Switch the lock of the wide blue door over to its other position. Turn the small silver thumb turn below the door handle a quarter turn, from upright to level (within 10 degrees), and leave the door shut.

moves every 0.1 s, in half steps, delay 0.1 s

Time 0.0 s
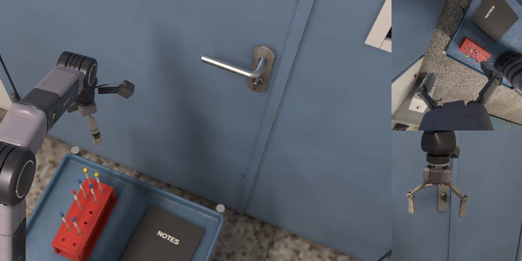C564 R457781393501600500538500407092

hold
R514506500503500497500
R538516500510502493494
R564528501519502488500
R585536503523500484493
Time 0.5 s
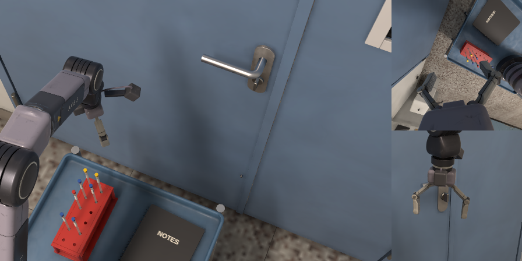C564 R462783393505600505537503407087

R596540503526498481500
R599540503526498478496
R600538505526496475500
R596536506526494475495
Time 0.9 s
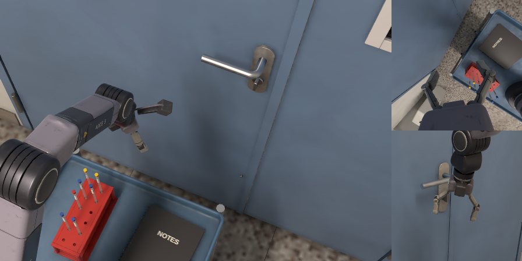C564 R482791394518595524539515409079

R592536510526492475500
R589536513528490474495
R587536514526490473500
R586534516524490473495
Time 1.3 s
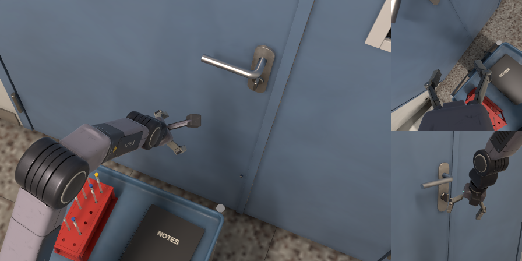C564 R501799396533584543548524416071

R580530518524488473500
R572526518525486474495
R564526519524486475500
R560526521522486474496
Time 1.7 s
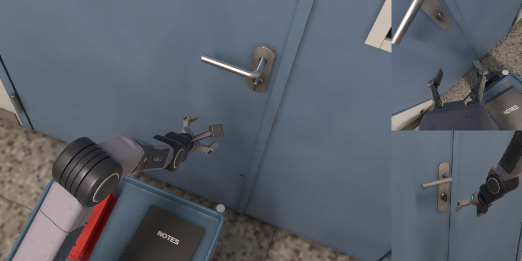C564 R517805399543568560561528425063

R557524523524486473500
R553522524522486474496
R549518526522488474500
R546518526521488472500
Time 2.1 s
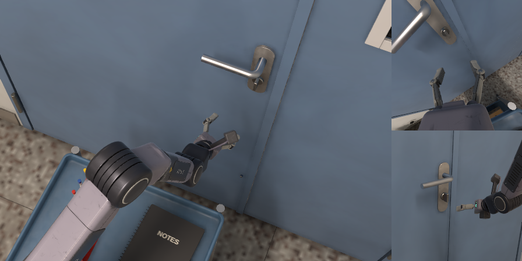C564 R529810404547548574573526437056

R540516528521486472500
R536514530521486472500
R532512528519486471500
R527510529519486471503
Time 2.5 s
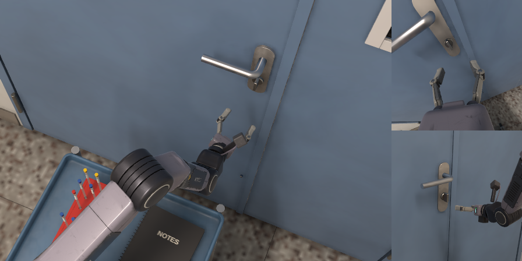C564 R537813410547527584583519448056

R523508528518486472500
R519508526516488474500
R516506523514490476496
R511506520511492482500
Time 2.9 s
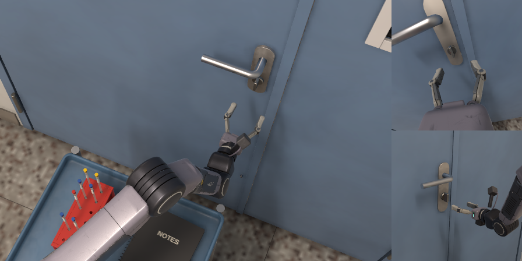C564 R542815416542507591590507458059

R508504514508494488500
R503502509503496492500
R501502504502498496500
hold
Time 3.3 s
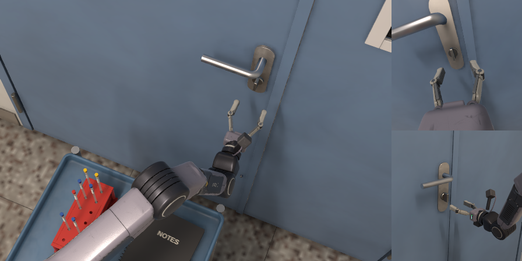C564 R543816418538499592592501462056

hold
R500498503500500500487
R502492520
R504488540500500500477
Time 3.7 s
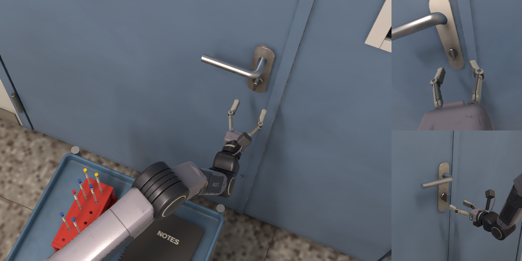C564 R543816419538499593593501462052

R507490548
R510494548500500500482
R510496540
R510498529500502500474
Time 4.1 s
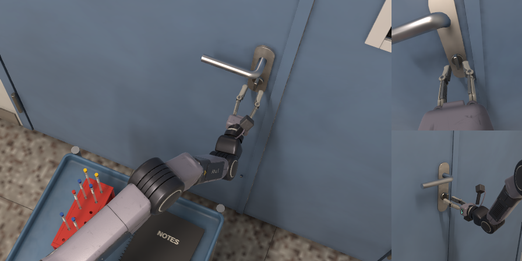C564 R545814429538499593593501462023

R508500517
R505500512500500500500
hold
R498500504
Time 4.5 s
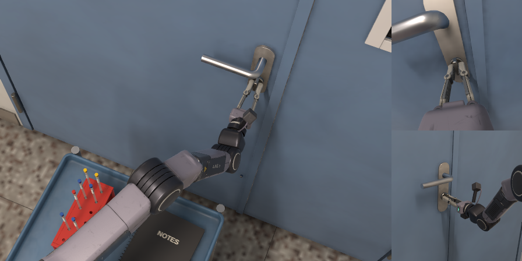C564 R546813432539499592592501461008

hold
hold
R498500504509500522500
R498500504518500546500
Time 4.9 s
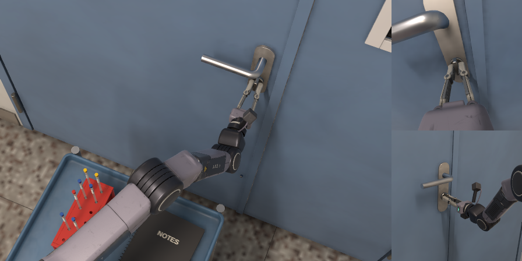C564 R546813432539499592592502461008

R498500504530498570500
R498500504535498588500
R500500503539500598500
R500500503540500602500
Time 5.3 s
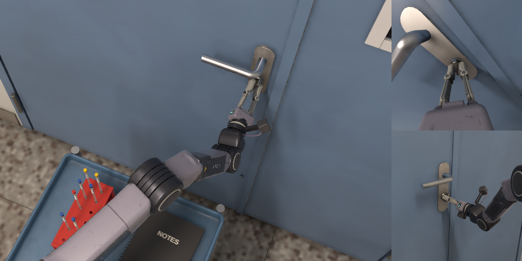C564 R547814432539499592576557469008

R500500503542500601500
R501500504540500596500
R500502503533500579500
R500502503523500557500
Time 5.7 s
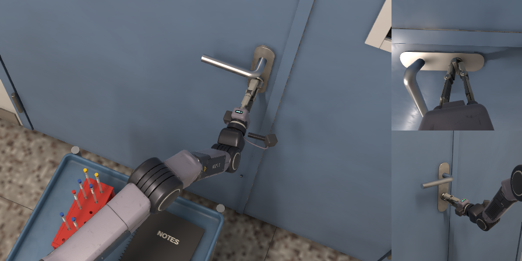C564 R547814432539500592519598492008

R500502503513500532500
R500502503504500513500
hold
hold
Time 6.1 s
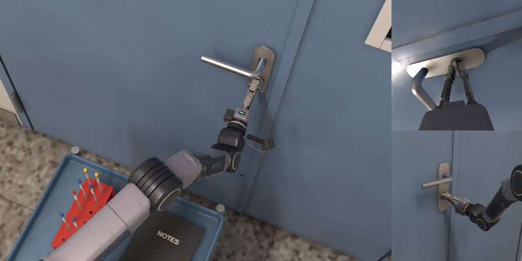C564 R547815432539500592500600500008

R500502503500500500516
hold
R501502501
hold
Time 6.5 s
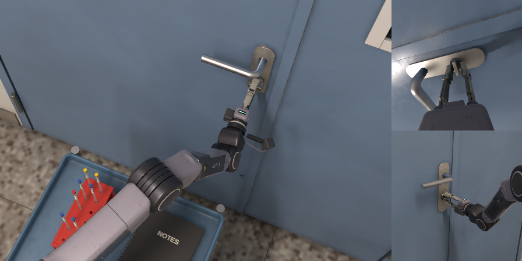C564 R547815433539500592500600500020

R499500496500500500513
R491500481
R483500461500500500523
R473498435
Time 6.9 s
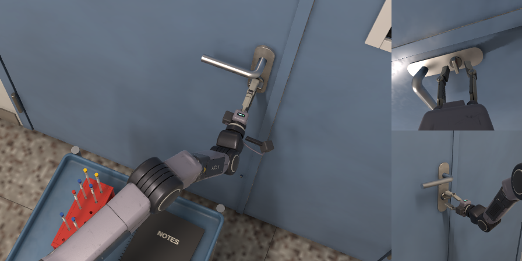C564 R546815430539500592500600500038

R463496417500500500513
R465498418
R471500434
R483500461
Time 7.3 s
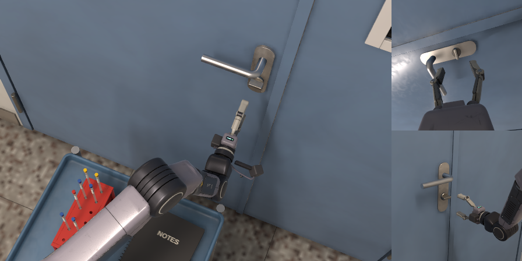C564 R539815414540500592499600500056

hold
hold
hold
hold
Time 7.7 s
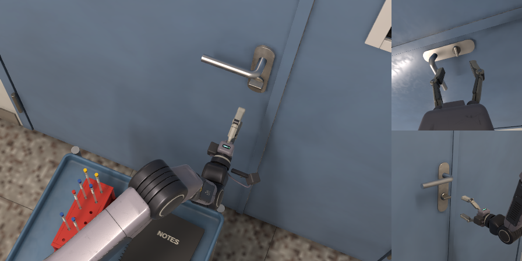C564 R537815411539500592500600500056

hold
hold
hold
hold
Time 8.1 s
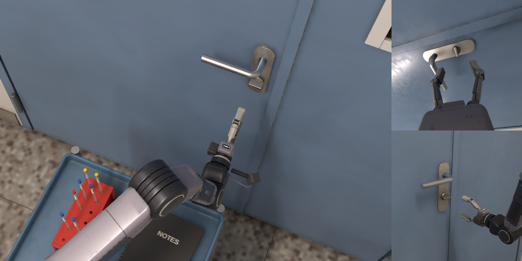C564 R537815411539500592500600500056

hold
hold
hold
hold
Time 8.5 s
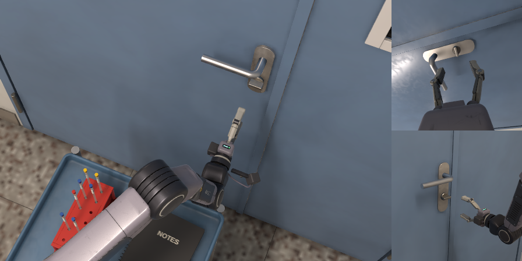C564 R537815411539500592500600500056

done
